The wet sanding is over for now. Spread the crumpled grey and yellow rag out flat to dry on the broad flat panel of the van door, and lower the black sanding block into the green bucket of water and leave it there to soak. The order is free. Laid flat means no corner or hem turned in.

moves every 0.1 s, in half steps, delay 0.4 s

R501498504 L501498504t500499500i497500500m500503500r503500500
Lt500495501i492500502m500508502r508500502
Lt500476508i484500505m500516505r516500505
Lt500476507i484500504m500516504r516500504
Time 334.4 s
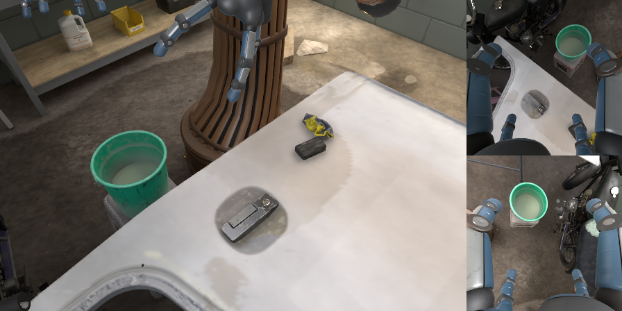C549 R372614489504588452400503498196t500390679i609500679m500609679r391500679e328610599 L482601400447584489452481586196t500610679i610500679m500390679r390500679e586600464

Lt500475506i484500504m500516504r516500504
Lt500471502i484500503m500516503r516500503
Lt500468498i484500502m500516502r516500502
Lt500468496i484500501m500516501r516500501
Lt500469493i484500501m500514501r516500501
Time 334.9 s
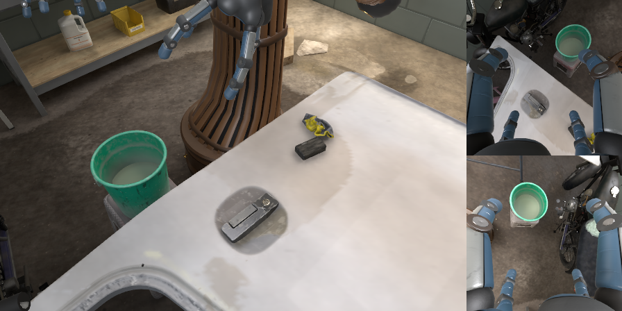C549 R372614489504588452400503498196t500390679i609500679m500609679r391500679e328609599 L482601400447584489452481586168t500591685i597500683m500403683r403500683e586600464

Lt500470490i484500500m500511500r516500500
Lt500471487i484500499m500508499r516500499
Lt500475487i487500499m500505499r513500499
Lt500480489i490500498m500505498r510500498
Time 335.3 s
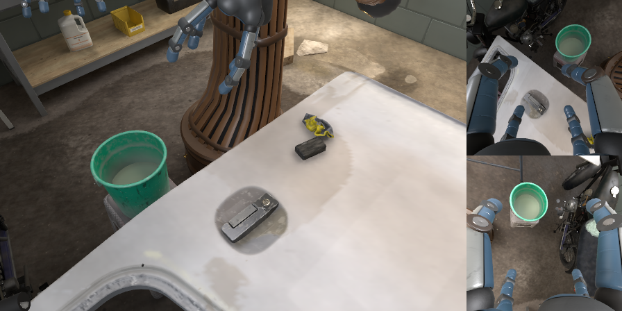C549 R372614489504588452400503498196t500390679i609500679m500609679r391500679e328609599 L482601400447584489452480586112t500554685i578500685m500422685r422500685e586600464

Lt500483491i492500498m500505498r508500498
Lt500485492
L499496504t500485491i495500498m500505498r505500498
L500496506t500484486i495500498m500505498r505500498
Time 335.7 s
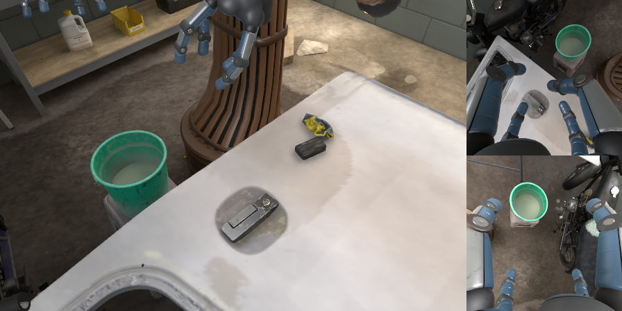C549 R372614489504588452400503498196t500390679i609500679m500609679r391500679e328609599 L482601400447584489452480586064t500518671i559500685m500434685r441500685e586600464

L500496506t500483483i496500498m500505498r504500498
Lt500484484i496500498m500505498r504500498
Lt500485483i496500498m500505498r504500498
Lt500486481i497500498r503500498
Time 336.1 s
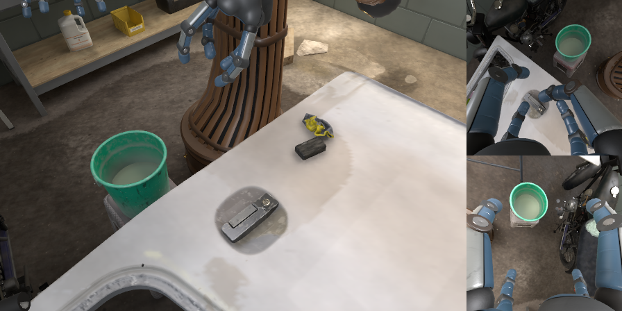C549 R372614489504588452400503498196t500390679i609500679m500609679r391500679e328609599 L482601400447584489452480586037t500496661i551500683m500440683r449500683e586600464

L501498504t500490485m500502499
L508506506503494497500t500495489
L517516507506486492500t500498493
L526528508511480488500
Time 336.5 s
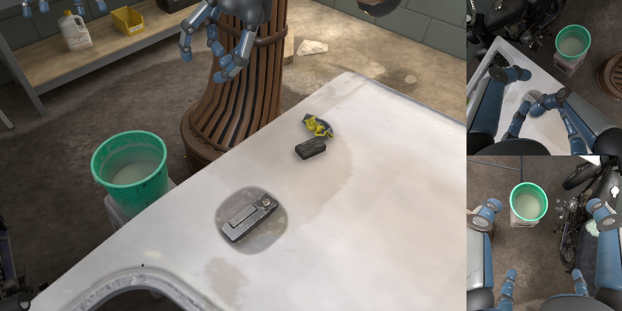C549 R372614489504588452400503498196t500390679i609500679m500609679r391500679e328609599 L482601401447584489452481586011t500476641i546500680m500446680r454500680e586600464

L532534509514476485500
L535538510515474482500
L535538510515472482500
L535540510513472483500
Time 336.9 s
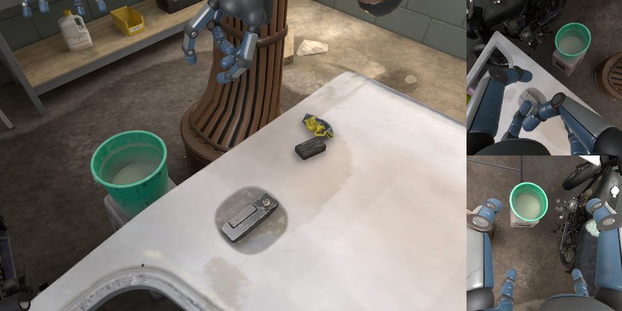C549 R372614489504588452400503498196t500390679i609500679m500609679r391500679e328609599 L484603401450586489448480583000t500466624i544500679m500448679r456500679e587599465

L537538509513472483500
L537538509515472482500
L537540509515472482500
L535540510513472483500
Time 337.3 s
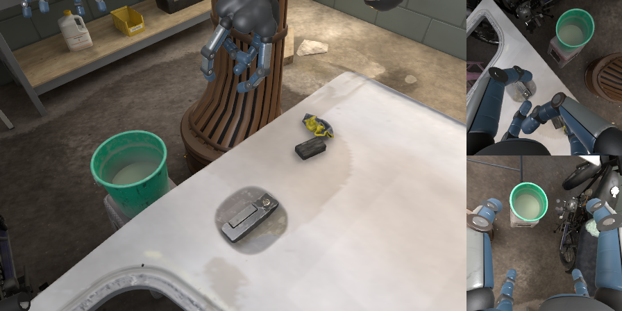C549 R372614489504588452400503498196t500390679i609500679m500609679r391500679e328609599 L491612402462592490430478568000t500466621i544500679m500448679r456500679e589597467

L535540510512472484500
L535540510509472482500t500500501
L535538510508472480500e504476499
L535538510508472480500e508456499
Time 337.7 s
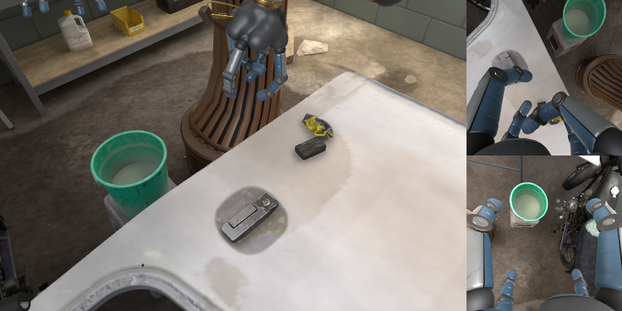C549 R372614489504588452400503498196t500390679i609500679m500609679r391500679e328609599 L500621404475597494415481549000t500466621i544500679m500448679r456500679e591595468

L537540509508472480500e506460498
L537540509506470481500t500500499e503452497
L536538507505470482500e501452496
L537538509504472480500e501442496
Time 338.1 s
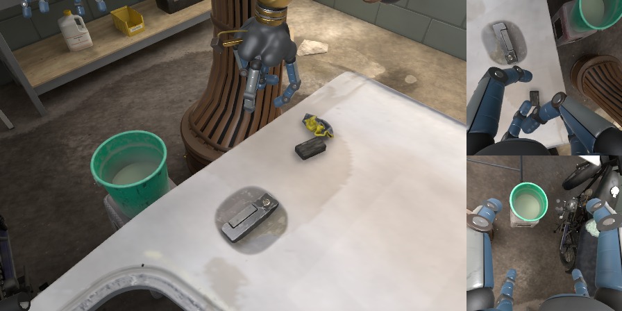C549 R372614489504588452400503498196t500390679i609500679m500609679r391500679e328609599 L508631406489599499405490528000t500466622i544500679m500448679r456500679e593593469

L535540510502472480500t500500501e498448492
L535538510502472480500e490458489
L535538510502472480500e484460484
L535540510501472479500e484466484
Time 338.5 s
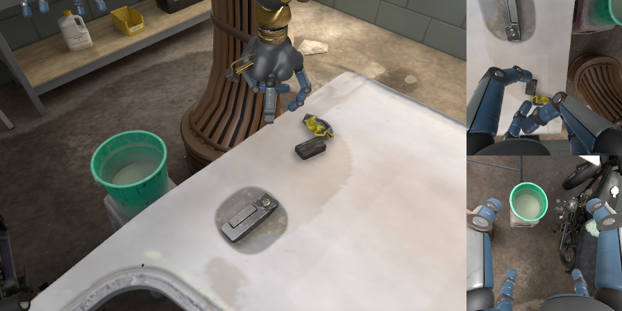C549 R372614489504588452400503498196t500390679i609500679m500609679r391500679e328609599 L516640407503600503400503506000t500466622i544500679m500448679r456500679e595583470

L535540510500472479500t500500499e482470483
R499498503 L535538510500472481500e476472478
L534536508502472480500e476482476
L528532508501476483500t500500501e476480478
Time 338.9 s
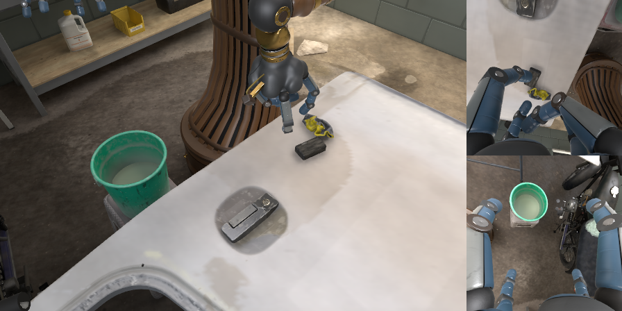C549 R372614489504588452400503498196t500390679i609500679m500609679r391500679e328609599 L524649409517598508403518485000t500466622i544500679m500448679r456500679e594572469

L519522506500484487500e474472479
L512508505500492494500t500501500e483480487
Lt500500499
hold
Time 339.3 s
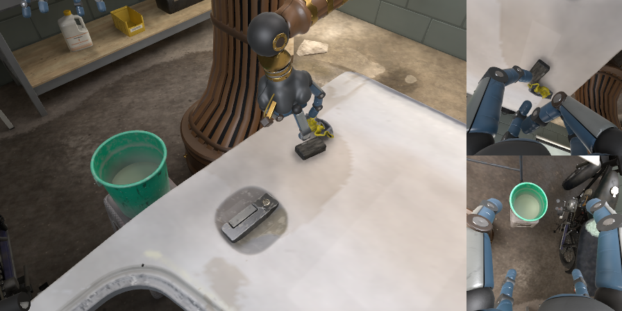C549 R372614489504588452400503498196t500390679i609500679m500609679r391500679e328609599 L533658410529594515412533465000t500465621i544500679m500448679r456500679e590566465

hold
hold
L508516504t500500501
L519536506498498501500
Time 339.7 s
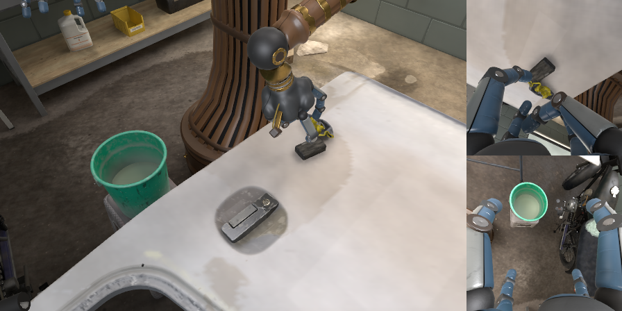C549 R372614489504588452400503498196t500390679i609500679m500609679r391500679e328609599 L535662411534593518418538458000t500466622i544500679m500448679r456500679e587562463

L531556511
L537566511500498500500
L533562510500498500500t500500499
L525550511
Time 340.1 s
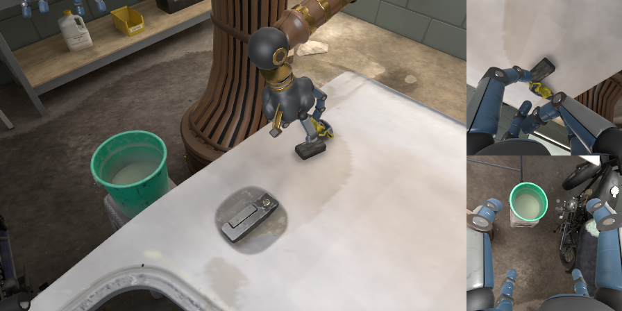C549 R372614489504588452400503498196t500390679i609500679m500609679r391500679e328609599 L536663411533593517417538458000t500466622i544500679m500448679r456500679e588563463

L516540512
L511528509t500500501
L506514506
Lt500501500
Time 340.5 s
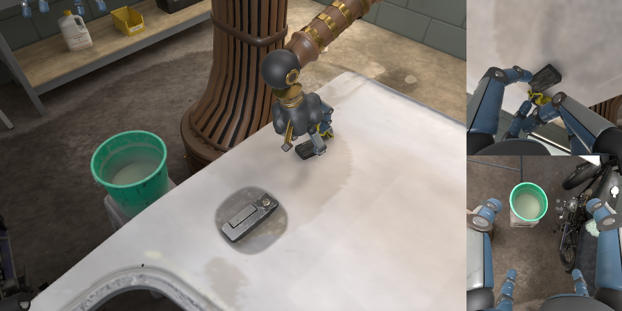C549 R372614489504588452400503498196t500390679i609500679m500609679r391500679e328609599 L543676413533593518418538457000t500465622i544500679m500448679r456500679e591570465

L499498503t500500499
hold
hold
hold
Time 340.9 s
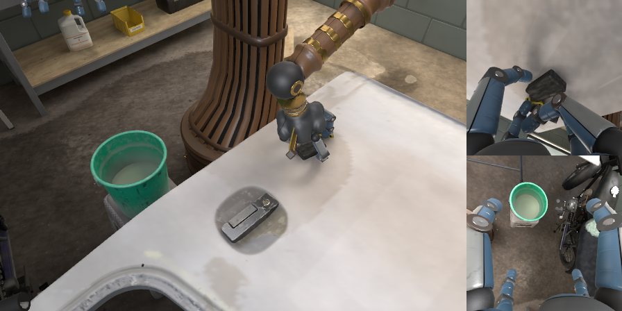C549 R372614489504588452400503498196t500390679i609500679m500609679r391500679e328609599 L546683414533593518418538457000t500465622i544500679m500448679r456500679e592574466

Lt500500501i494500501r506500501
hold
Li494500501r506500501
Li494500501r506500501
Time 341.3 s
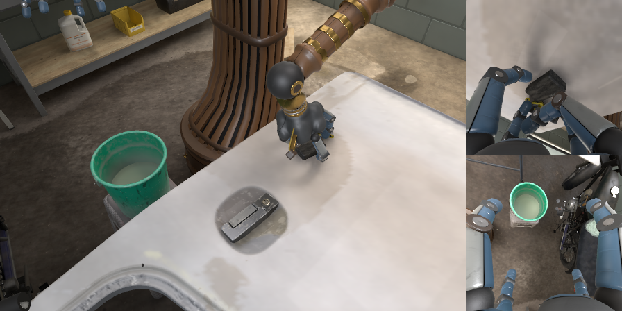C549 R372614489504588452400503498196t500390679i609500679m500609679r391500679e328609599 L546684414533593518418538457000t500465621i544500679m500448679r456500679e592574466

Li494500501r506500501
Li493500501r507500501
Li493500501r507500501
Li493500500r507500500
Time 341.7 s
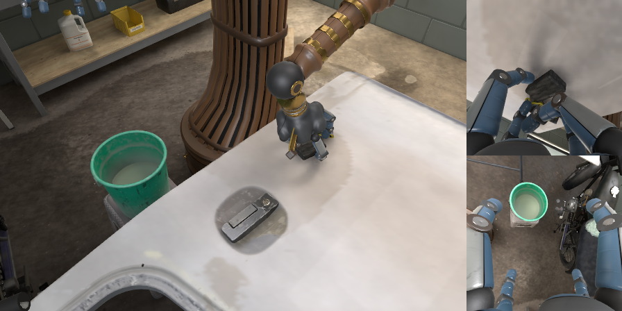C549 R372614489504588452400503498196t500390679i609500679m500609679r391500679e328609599 L546683414533593518418537457000t500465622i539500680m500448679r461500680e592574466

Li493500500r507500500
Lt500500499i493500500r507500500
hold
Li493500500r507500500
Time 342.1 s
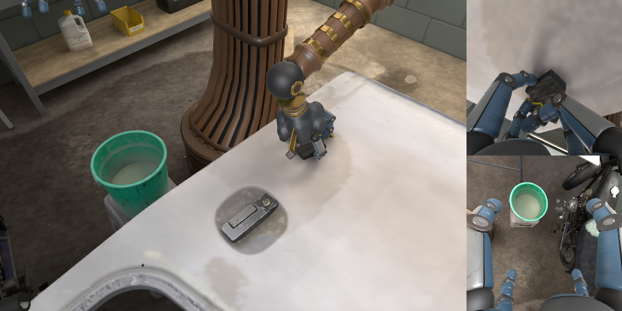C549 R372614489504588452400503498196t500390679i609500679m500609679r391500679e328609599 L546683414533593518418537457000t500465622i532500682m500448679r468500682e592574466

L501498502
L499482503i493500500r507500500
L496462501t500500501i492500499r508500499
L489436499e501472502
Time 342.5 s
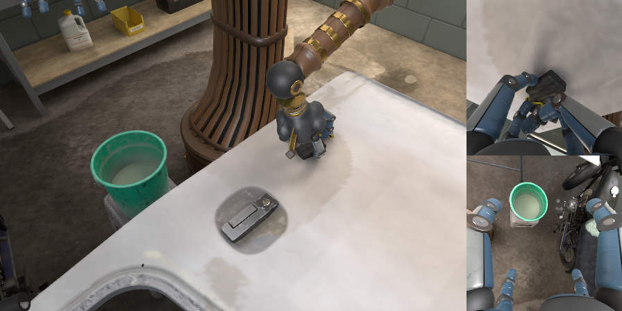C549 R372614489504588452400503498196t500390679i609500679m500609679r391500679e328609599 L545683414533593518418537457000t500465621i531500684m500448679r470500684e592573466

L481418500498500501500
L458422505497500503500
L432440511496500506500
L413466516492500507500
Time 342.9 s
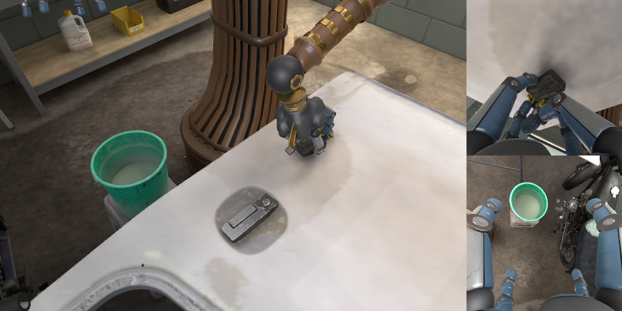C549 R372614489504588452400503498196t500390679i609500679m500609679r391500679e328609599 L545678414533593517418537457000t500465622i531500686m500448679r470500686e592571467

L401486519490500509500
L396496523491502511500
L394500524489502512500
L394500524489500512500
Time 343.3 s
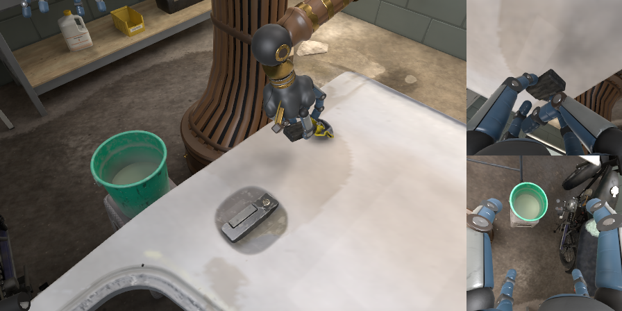C549 R372614489504588452400503498196t500390679i609500679m500609679r391500679e328609600 L533663415530594514417533455000t500465622i531500686m500448679r470500686e591563466

L395500526489502512500e461526464
L394502524489502512500
L396502523489500512500
L396500523489502510500
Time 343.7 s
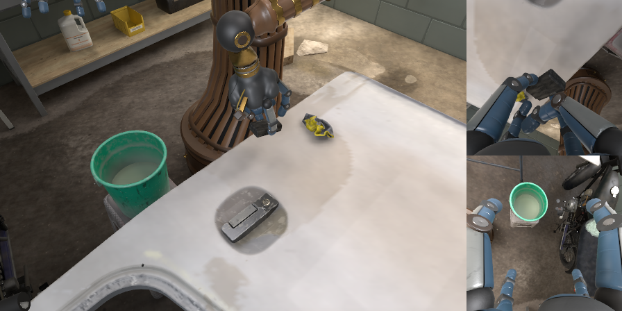C549 R372614489504588452400503498196t500390679i609500679m500609679r391500679e328609599 L510663418523597506414523454000t500465622i531500686m500448679r470500686e585564460

L394498524489502510500
L394500524489502512500
L397502525489502512500
L397500525489502512500
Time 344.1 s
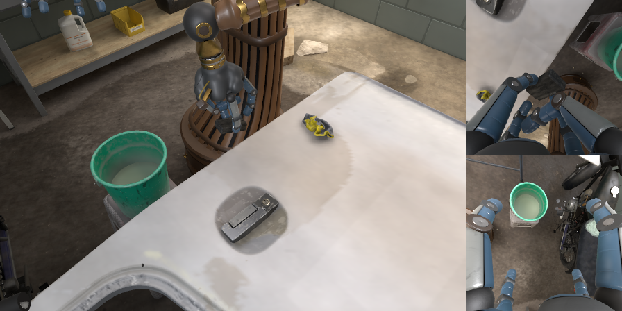C549 R372614489504588452400503498196t500390679i609500679m500609679r391500679e328609599 L487664422516599498413513453000t500465622i531500686m500448679r470500686e575569452

L394500524489502512500
L394500524489502512500e420528467
L394500524489502512500
L396500523489502512500
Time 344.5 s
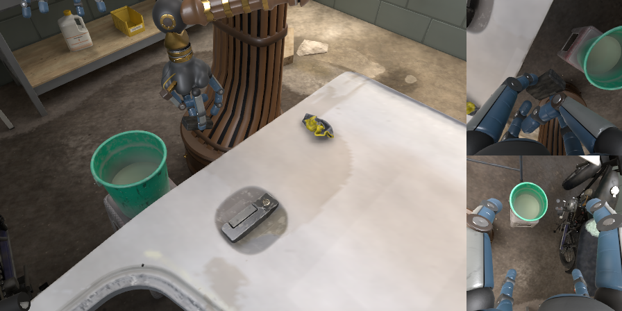C549 R372614489504588452400503498196t500390679i609500679m500609679r391500679e328609599 L463664427508599489411502454000t500465622i531500686m500448679r470500686e561572444

R501498504 L396500523487502513500
L397502525487500513500
L397504525489500512500
L398514522490502509500
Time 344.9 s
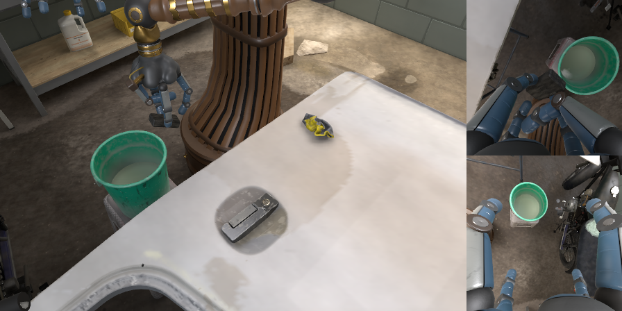C549 R372614489504588452400503498196t500390679i609500679m500609679r391500679e328609599 L440665431500598482411492455000t500465622i531500686m500448679r470500686e544576436

L404526521490502509500
L416546519495502510500
L432564516
L459580511501502504500
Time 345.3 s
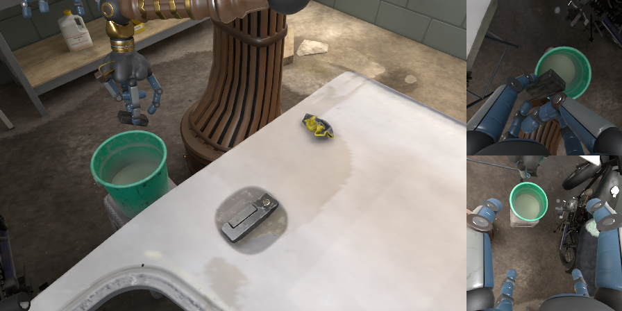C549 R372614489504588452400503498196t500390679i609500679m500609679r391500679e328609599 L416666435493596474412481456000t500465622i530500686m500448679r470500686e525580432

L481590506503502503500
L496596501505500503500
L503592501507500502500
L504576501506502500500
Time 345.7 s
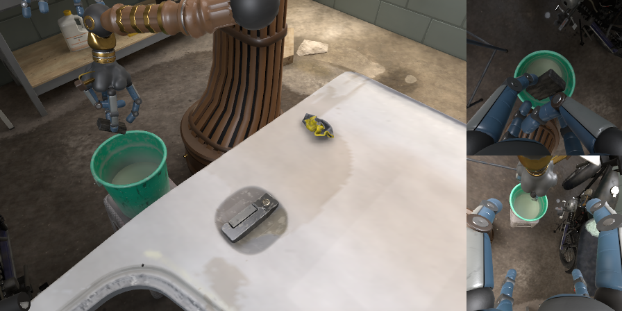C549 R372614489504588452400503498196t500390679i609500679m500609679r391500679e328609599 L399678438488595471412477458000t500465622i530500686m500448679r470500686e507588432

L504552499
L503526501
hold
hold
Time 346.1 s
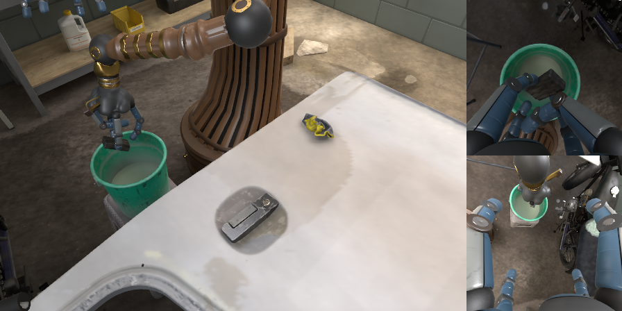C549 R372614489504588452400503498196t500390679i609500679m500609679r391500679e328609599 L397698438488596476412478457000t500465622i530500686m500448679r470500686e504600434

hold
hold
hold
L502498499
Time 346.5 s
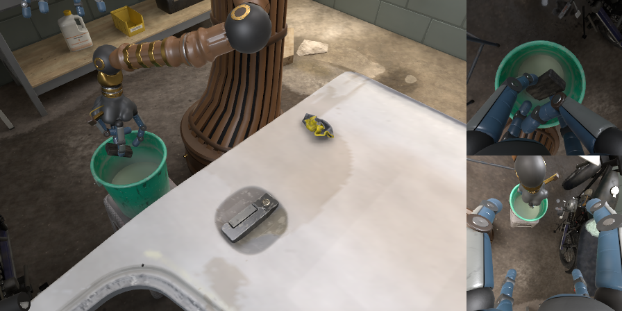C549 R372614489504588452400503498196t500390679i609500679m500609679r391500679e328609599 L397703438488596477412478457000t500465622i530500686m500448679r470500686e504604435

hold
hold
hold
L501516502502500499500
L501538502
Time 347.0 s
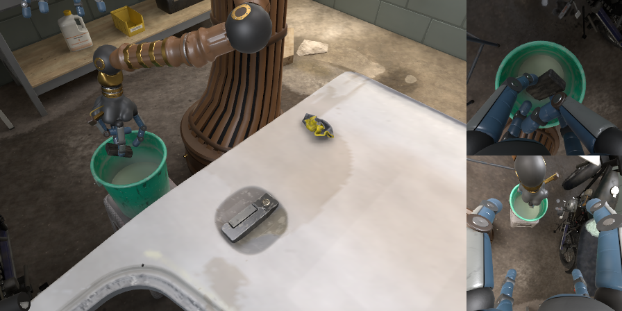C549 R372614489504588452400503498196t500390679i609500679m500609679r391500679e328609599 L398703438488596476412478457000t500465622i530500686m500448679r470500686e504604435

L501562504
L501576502
L503582503
L501580504
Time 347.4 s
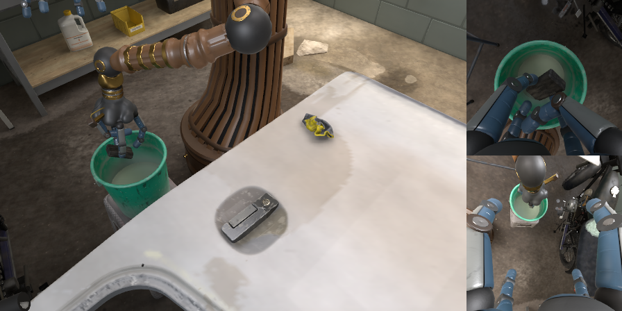C549 R372614489504588452400503498196t500390679i609500679m500609679r391500679e328609599 L398706438488597478412479457000t500465622i530500686m500448679r470500686e504605435

L501578504
L501576502
L503576501
L501572502
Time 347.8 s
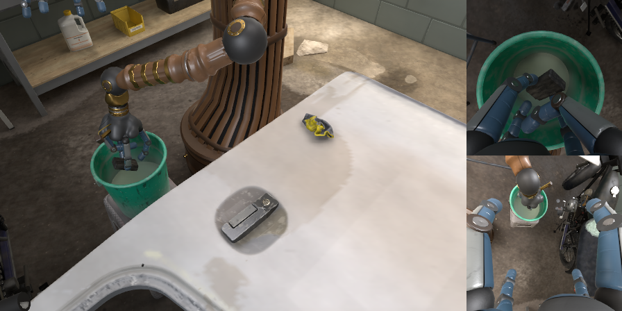C549 R372614489504588452400503498196t500390679i609500679m500609679r391500679e328609599 L398723438488597478412480457000t500465622i530500686m500448679r470500686e502614438

L501556504
L501540504
L501528502
L501524502
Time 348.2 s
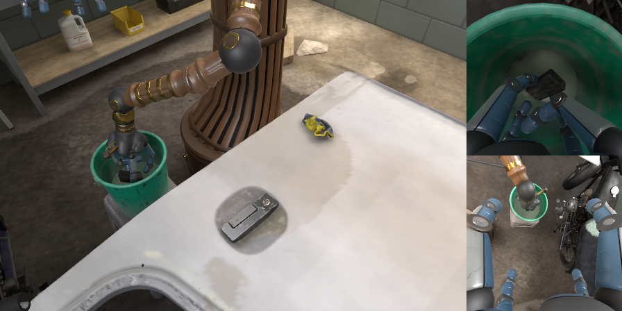C549 R372614489504588452400503498196t500390679i609500679m500609679r391500679e328609599 L398741438488597478412480457000t500465622i530500686m500448679r470500686e499623442

L500522500
L501520502
L501512504
hold
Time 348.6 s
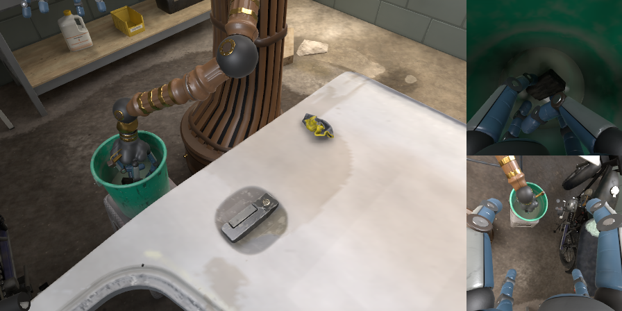C549 R372614489504588452400503498196t500390679i609500679m500609679r391500679e328609599 L398750438488597478412479457000t500465622i530500686m500448679r470500686e497629445

hold
hold
Lt500500499i507500500r493500500
hold
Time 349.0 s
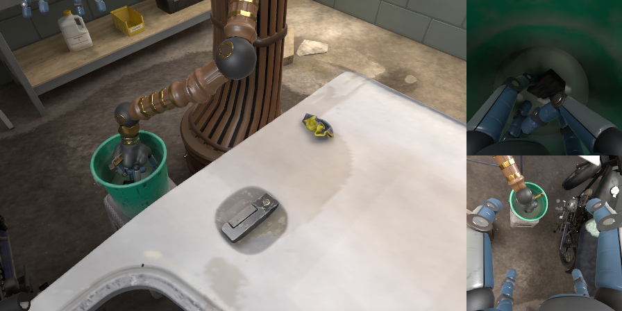C549 R372614489504588452400503498196t500390679i609500679m500609679r391500679e328609599 L398754438488597477412479457000t500465622i530500686m500448679r470500686e496631447

hold
Li507500500r493500500
Li507500500r493500500
Lt500500501i507500499r493500499
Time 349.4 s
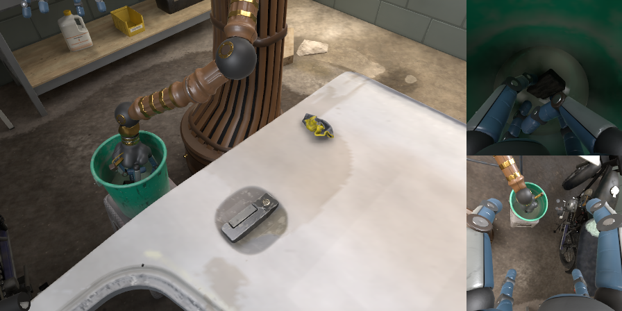C549 R372614489504588452400503498196t500390679i609500679m500609679r391500679e328609599 L398753438488597477412479457000t500465622i532500686m500448679r468500686e496632447

Li507500499r493500499
Li507500499r493500499
Li506500499r494500499
Li506500499r494500499
